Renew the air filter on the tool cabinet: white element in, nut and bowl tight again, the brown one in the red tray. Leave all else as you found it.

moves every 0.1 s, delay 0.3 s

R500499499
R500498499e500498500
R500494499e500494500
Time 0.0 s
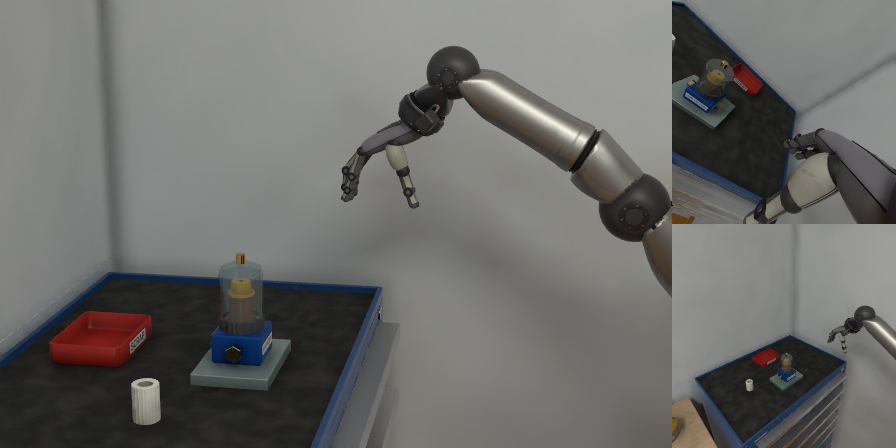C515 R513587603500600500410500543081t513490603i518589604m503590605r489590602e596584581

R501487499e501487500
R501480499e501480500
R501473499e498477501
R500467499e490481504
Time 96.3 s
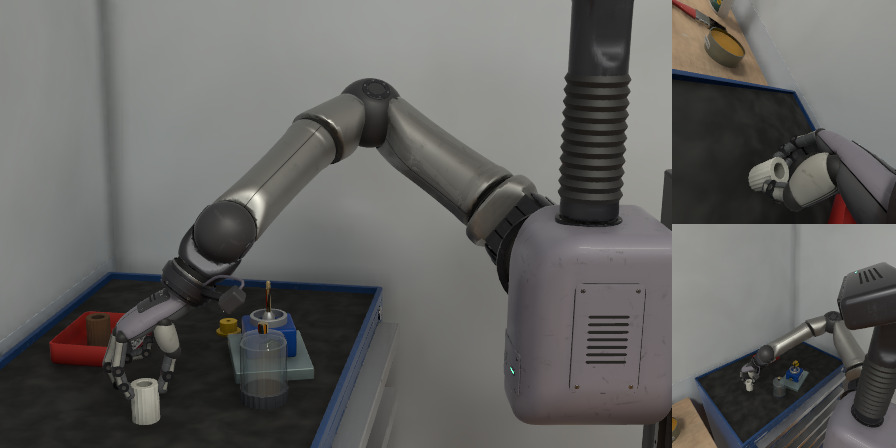C515 R443625531500600500402500478023t513522604i521557605m504558605r492534552e510555592

R501448499t502519494i498490497m500491497r500500498e513487503
R502436500t502517495i498491497m500492497r500501498e516483503
R507431506t502516496i499491498e520483507
R514432515500501500500t501515496e525486514
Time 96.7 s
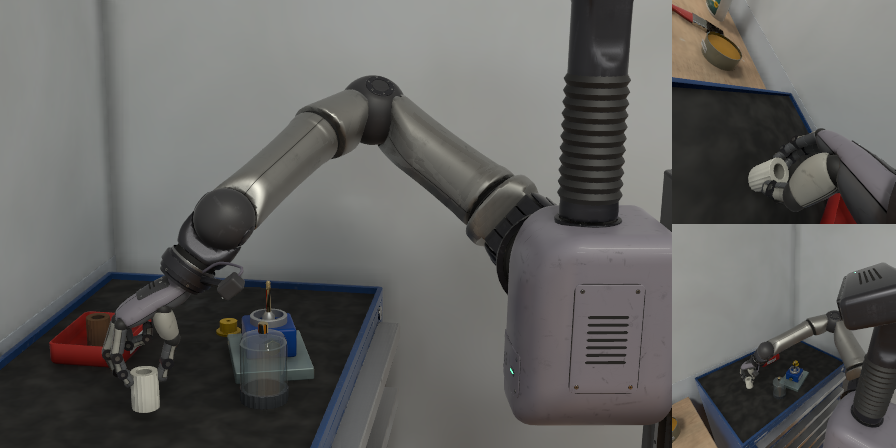C515 R443620531500600500402500479024t513521604i520557605m505558605r492534549e511554593

R524444529t501515496i499492498m500493498r499501499
R534458541t501515496
R540475551t501514496
R544488556500501499500r500501500
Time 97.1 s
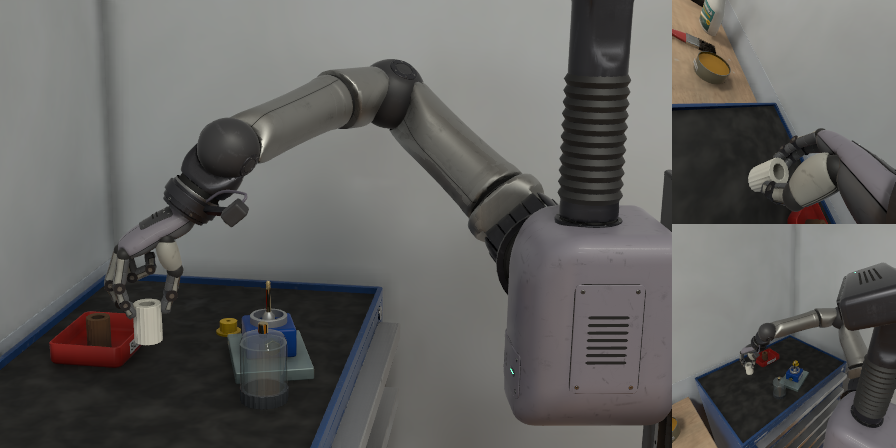C515 R445599533499600500402499480025t513520604i520557605m505557605r492535548e517549595

R545496558
R546499558t501514497e545550547
R546501558i499493498m500494498e541564543
R544502556e537569535
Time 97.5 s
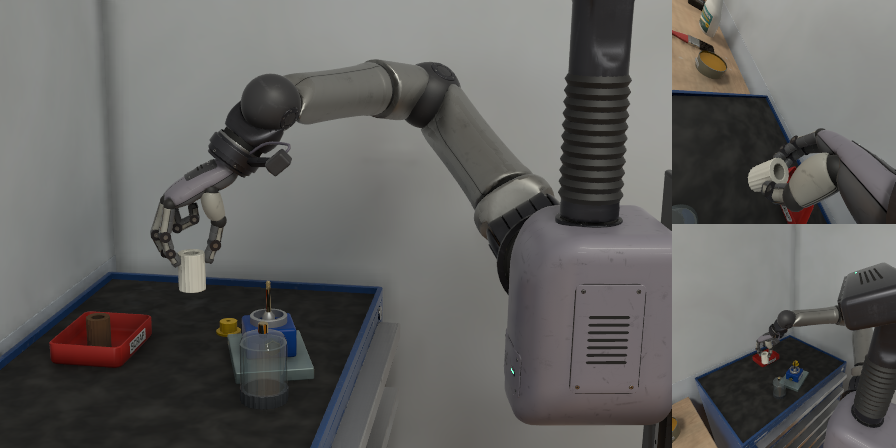C515 R457591549499600500402499481025t513520604i520557605m505558605r491536547e530552607

R537510547501501499500
R527516535
R516515520
hold
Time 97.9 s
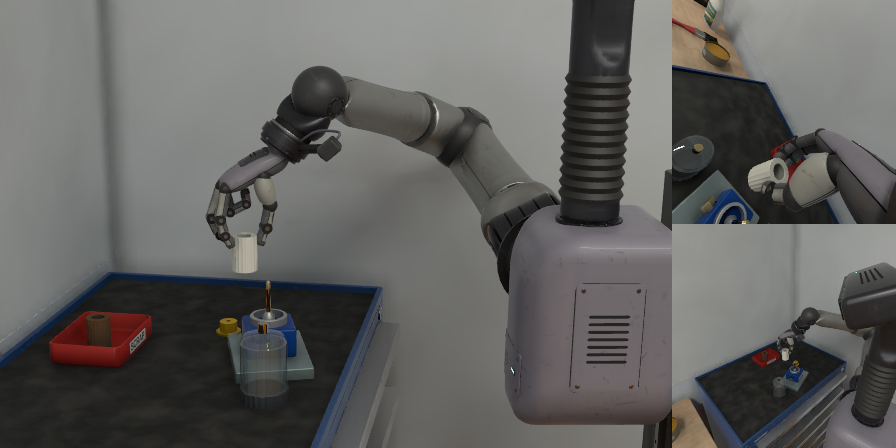C515 R471591568499600499402499481025t513520604i520557605m505558605r491536547e544569622

hold
hold
hold
hold
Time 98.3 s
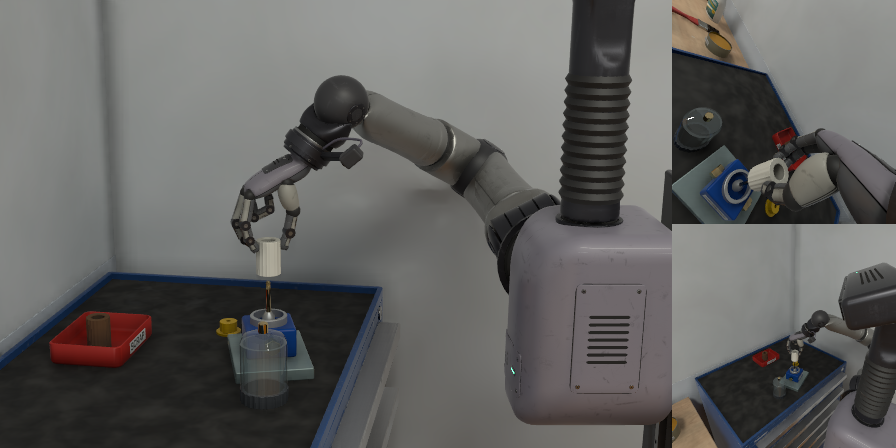C515 R477595575500600500402500482025t513520604i520557605m505558605r491536547e550581625

hold
hold
R500500499
hold
R499500499
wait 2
R500500499
hold
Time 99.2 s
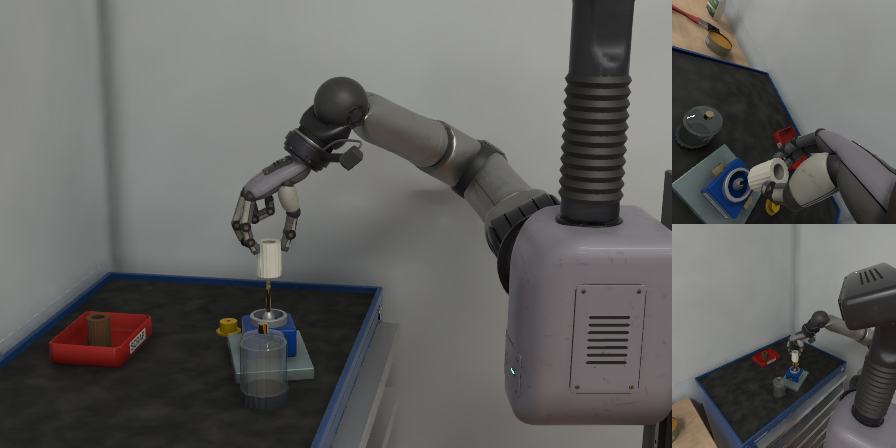C515 R476595575500600500402500482025t513520604i520557605m505558605r491536547e550582625

hold
R500508500
R500516500
R500524500
R500527499
R500527499
